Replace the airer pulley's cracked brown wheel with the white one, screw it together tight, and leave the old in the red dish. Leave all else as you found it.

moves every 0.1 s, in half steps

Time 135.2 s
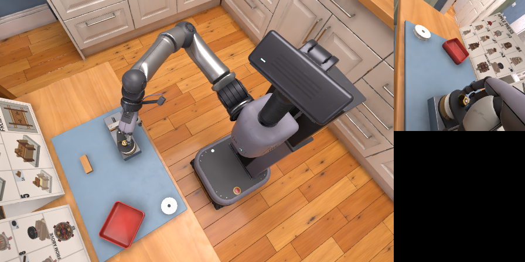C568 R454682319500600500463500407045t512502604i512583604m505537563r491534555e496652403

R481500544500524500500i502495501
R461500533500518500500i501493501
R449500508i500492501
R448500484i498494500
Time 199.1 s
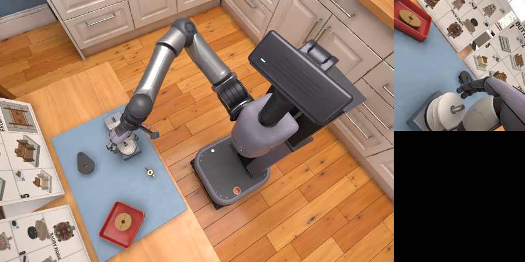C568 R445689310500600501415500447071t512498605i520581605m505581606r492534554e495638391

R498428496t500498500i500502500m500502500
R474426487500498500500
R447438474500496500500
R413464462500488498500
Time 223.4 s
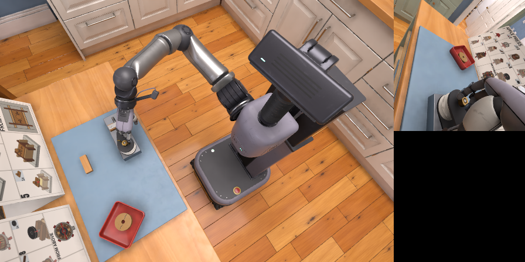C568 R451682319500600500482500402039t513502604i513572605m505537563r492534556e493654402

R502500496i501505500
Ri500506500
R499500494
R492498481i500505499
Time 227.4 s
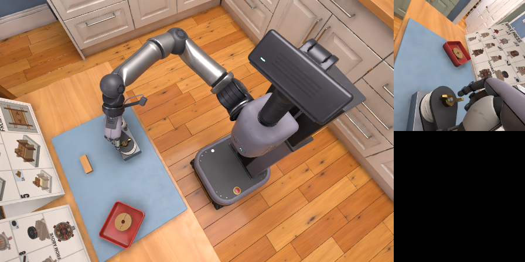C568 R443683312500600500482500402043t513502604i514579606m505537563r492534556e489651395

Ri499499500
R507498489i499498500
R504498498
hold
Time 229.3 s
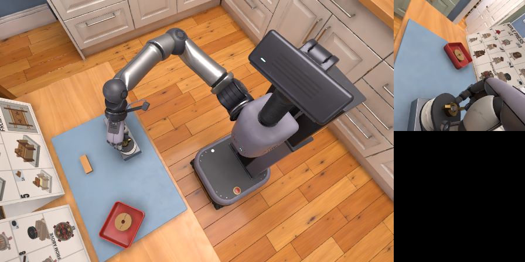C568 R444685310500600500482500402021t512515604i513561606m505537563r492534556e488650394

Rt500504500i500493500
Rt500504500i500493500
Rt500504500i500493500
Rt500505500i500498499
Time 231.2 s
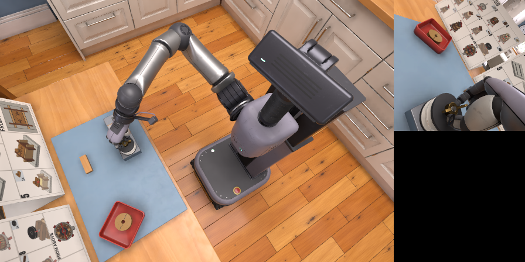C568 R444685310500600501435501424005t510527604i513552605m506537556r492534550e492645395

R504498500500560502500m500500498r500501498
R504496498500560502500
R504496498500560502500m500501498r500501498
R504498498500560500500e507464469
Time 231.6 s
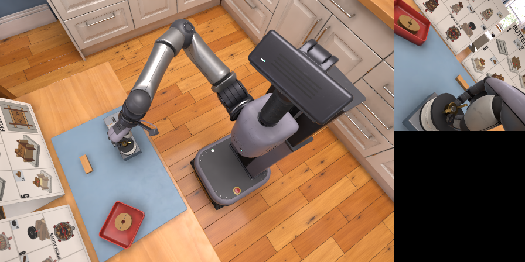C568 R444685310500600501416500446005t510527604i513552605m506537554r492535548e494639392

R504498500500560500500e504466465
R502498500500560500500t509515495r500501499
R502496500500562500500
R502496500500562502500
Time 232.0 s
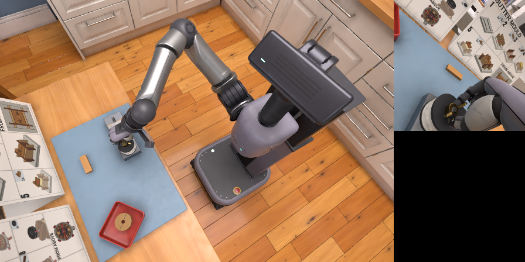C568 R445685310501600500402501481005t508527604i513552605m506538553r492536547e495633385

R504496500500560502500t511516495i502486495
R504496502500560502500
R504496502500558500500t513517494e502476449
R502496504500548500500e499484458
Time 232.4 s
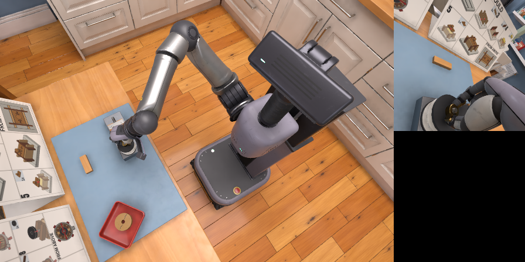C568 R445685310500600500401500515006t508527604i514552605m506538553r492536547e496628377

R502496504502536500500
R504496504502526500500
R504496504502524500500t514517494
R504496504500522500500
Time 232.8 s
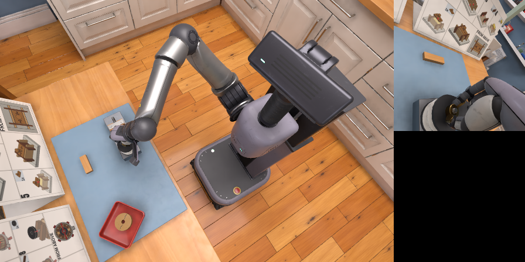C568 R445685310500600500405500532005t507527603i514552605m506538553r492536547e496626372

R504498502500500500500
hold
hold
hold
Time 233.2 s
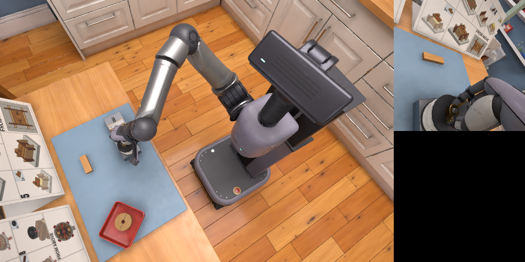C568 R445685310500600500405500531005t507527603i514552605m506538553r492536547e496626372

hold
Rt512516495
Rt507508498i500493498
Rt500499500i500501500
Rt500498500i500502500
Rt501497500i500503500
R502498502t501496500i499504500
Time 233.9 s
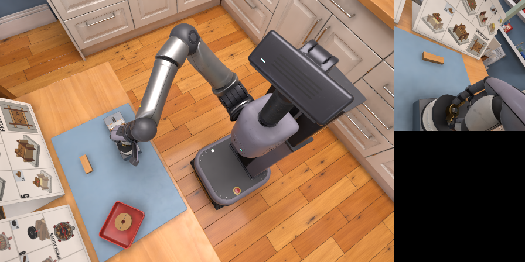C568 R445685310500600500405500531008t505525603i515554605m506538553r492536547e496626372

Rt503489500i499510500m500499503r500499502
Rt506479501i498522500m500499506r500499504
Rt508473500i497530499m500498506r500499504
Rt508477499i497527497m500499506r500499505
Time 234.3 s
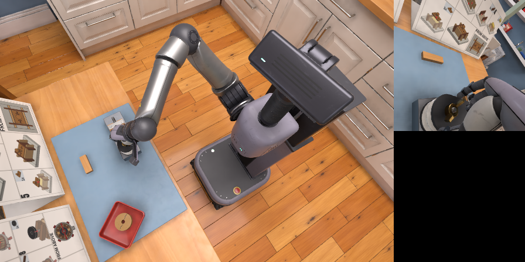C568 R445685310500600500405500532043t512502604i513579605m506536558r492535551e496626372

Rt503493500i499507499r500499504
Rt499503501i500495501m499501503r500499504
Rt498506501i500491502
Ri500495501
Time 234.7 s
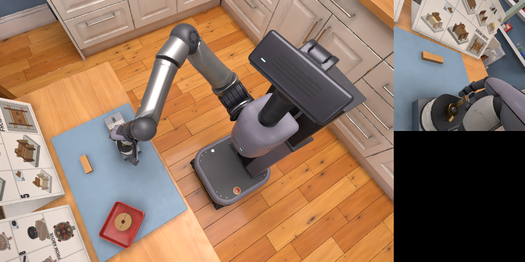C568 R445685310500600500405500532044t512501605i512578605m505537562r492534555e496626372

hold
R502490500
R502474500
R504454500
R504438500500496500500
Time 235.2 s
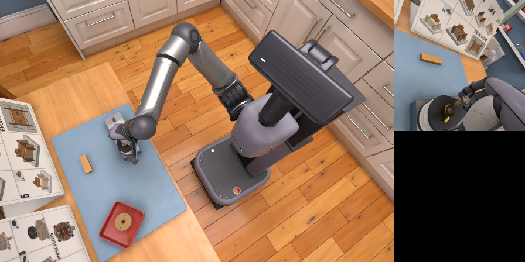C568 R445681310500600500405500532043t512502605i512577605m505537562r492534555e497625372

R506422501500490500500e516492514
R508406503500482500500e516492520
R519402506500476500500e519494528
R531406510500472500500e514502539
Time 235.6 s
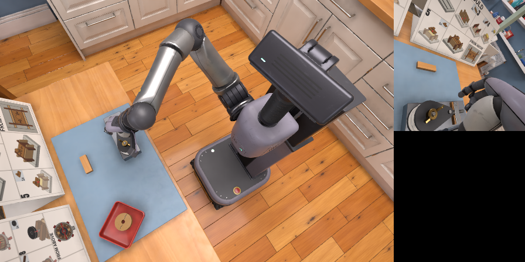C568 R446667311500600500403500524043t512502605i512577605m505537562r492534555e500623375

R542422519502472500500e505516548
R547438525500472500500e498526553
R543454525502472500500e492532551
R537464522500472500500e489534544
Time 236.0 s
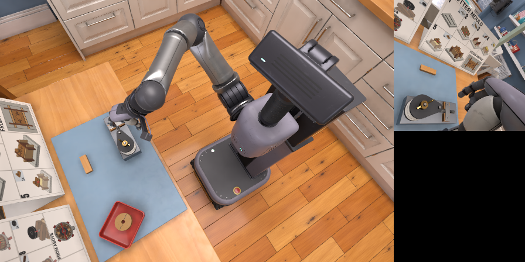C568 R453656315500600500400500508043t512502605i512577605m505537562r492534555e501627383

R524474513502478500500e489528529
R513486507500486500500e492516517
R506494501
hold
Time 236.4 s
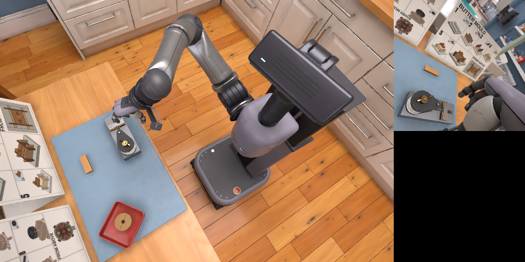C568 R456653317500600500400500497043t512502605i512577605m505537562r492534555e499630387

hold
hold
hold
hold
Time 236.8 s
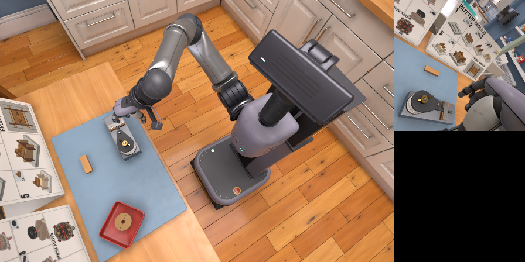C568 R456653317500600500400500497043t512502605i512577605m505537562r492534555e499630387

hold
hold
hold
hold
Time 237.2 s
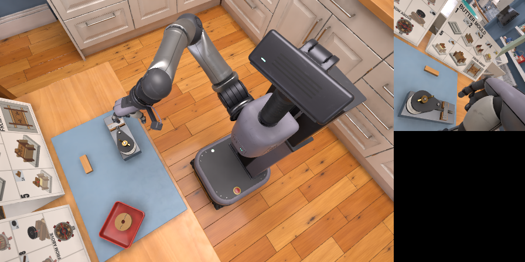C568 R456653317500600500400500497043t512502605i512577605m505537562r492534555e499630387

done
